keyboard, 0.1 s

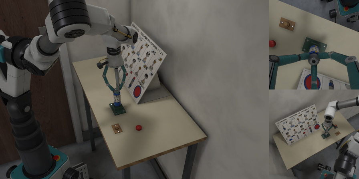R -84 753 971, 1 100 -1, -23 1 97, 22, tips 0 -18 198, 14 8 199, -16 9 199. Base. Camera 875, 0 61 79, 100 0 0

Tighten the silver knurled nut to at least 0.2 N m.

> x15
